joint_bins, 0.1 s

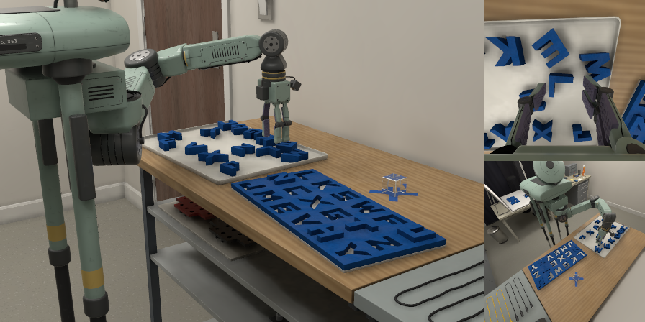R joints -61 106 76 102 71 100 -46, 697 59 71, -1 0 -100, 2 -100 0, 63. Torso joints 541. Base. Camera -225 -1324 517, 49 82 -30, 86 -52 -2

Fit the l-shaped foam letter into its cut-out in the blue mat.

128 127 128 127 128 129 131 134 128 128 128 128
